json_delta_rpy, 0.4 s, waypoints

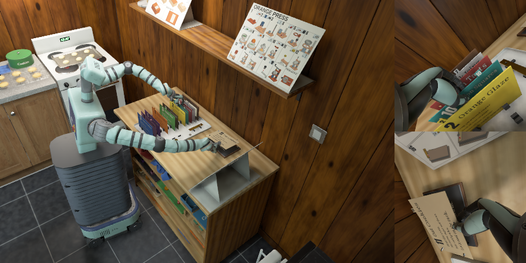R 761 -348 66, 81 57 -13, -2 -19 -98, 0, tips 13 35 104, 18 44 105, 4 44 105. L 679 73 127, 10 -7 -99, -98 -18 -9, 10, tips 12 -28 104, 17 -51 105, 3 -51 105. Base. Camera -42 -1529 1391, 36 67 -65, 89 -45 3

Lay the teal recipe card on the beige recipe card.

{"right": {"position": {"x": -0.4, "y": -0.3, "z": -1.6}, "rotation": {"roll": 0.0, "pitch": 0.0, "yaw": -0.1}, "thumb": {"thumb_x": 2.8, "thumb_y": 25.4, "thumb_z": -13.1}, "index": {"index_x": -1.9, "index_y": -15.9, "index_z": -8.2}, "middle": {"middle_x": -0.5, "middle_y": -9.4, "middle_z": -5.4}}, "left": {"position": {"x": -0.1, "y": 0.1, "z": 0.1}, "rotation": {"roll": -0.1, "pitch": -0.6, "yaw": 0.5}, "grip": 0.14, "thumb": {"thumb_x": 0.1, "thumb_y": 0.0, "thumb_z": -0.5}, "index": {"index_x": 0.1, "index_y": 1.0, "index_z": 0.4}, "middle": {"middle_x": -0.1, "middle_y": -0.3, "middle_z": 0.0}}, "base": {"forward": -0.1, "left": 0.0, "turn_left": 0.0}}
